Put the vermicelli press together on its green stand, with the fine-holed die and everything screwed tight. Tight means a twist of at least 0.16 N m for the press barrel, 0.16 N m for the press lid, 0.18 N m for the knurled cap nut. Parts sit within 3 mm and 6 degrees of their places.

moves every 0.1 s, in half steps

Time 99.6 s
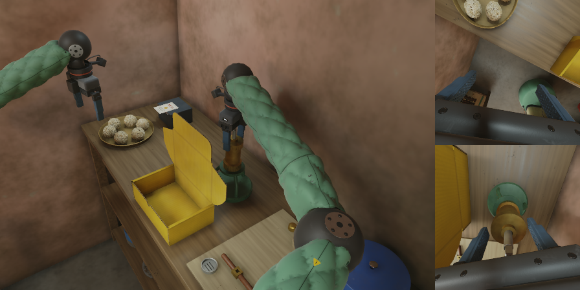C536 R516653461500600500547500588071e549617339 L399641483499600500574500433110e297636430

R499496497500392500500e485502510
R499496497500392500500
R500496496500392500500
R500496496500390500500e486502512
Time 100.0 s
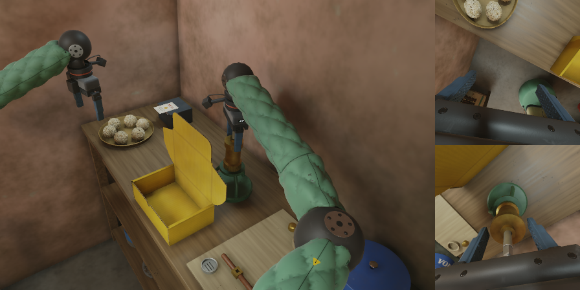C536 R515653461500600500466500594071e549617339 L399641483499600500574500433110e297636430

R502496497500392500500
R500494496500392500500
R500500496500390500500e484504516
R499496497501392498500
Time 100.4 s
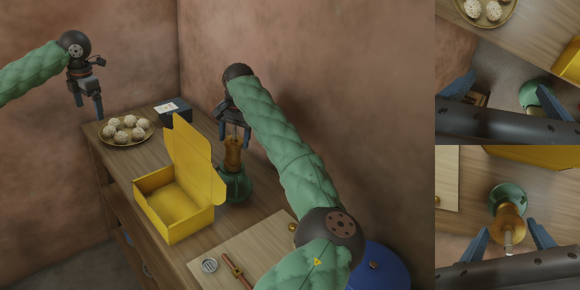C536 R516653461500600500408500538071e550616339 L399641483499600500574500433110e297635429

R499496497501392498500
R499498497500392500500e483504513
R499496497500390500500
R500494496501392498500
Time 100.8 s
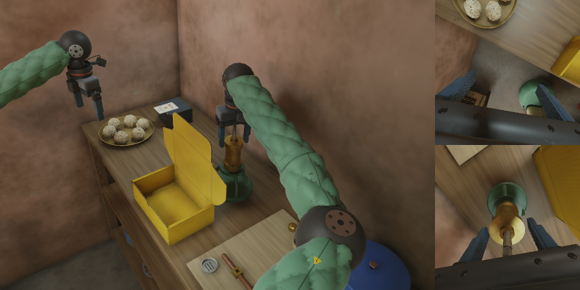C536 R516653461500600501410500457071e549615339 L399641483499600500574500433110e297636430

R500496496501392498500e486502512
R500496496498390499500
R500496496498390499500
R499498497500392500500e484506511
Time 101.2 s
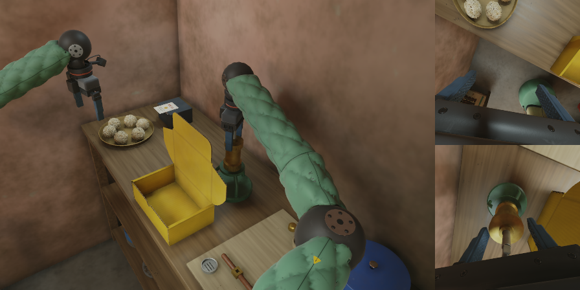C536 R516652461500600500471500404071e549615339 L399641483499600500574500433110e297636430

R501498498502412501500 Le510506506
R499496497501440498460
R498496496501468498460
R499498497500488500460
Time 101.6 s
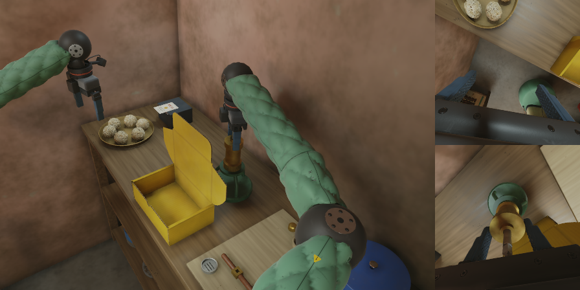C536 R516652461500600501519501402059e549614339 L399641483499600500574500433110e297635430

R500498496500498500490
R500498496500502500490
R500498496499518502490
R501498494500542500500
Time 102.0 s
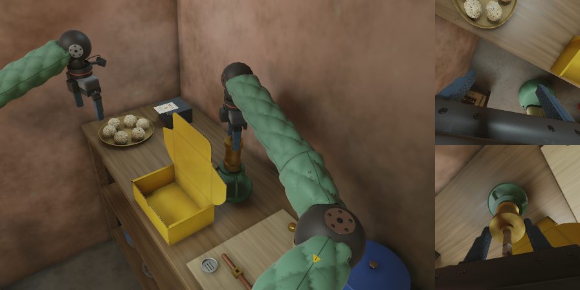C536 R516652461500600501515501401060e549615339 L399641483499600500574500433110e297636430

R501498494500570500500
R501498494500596500500e485506514
R501498494502606501500
R501498494502608501500e487506511
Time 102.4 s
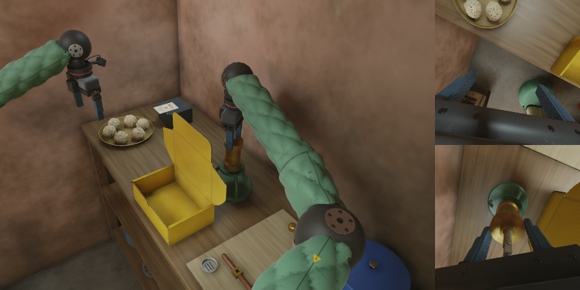C536 R516652461500600501452501412060e549615339 L399641483499600500574500433110e297635429

R501498494500610500500
R500498493500612500500
R500498493499610502500e484508516
R500498493499610502500
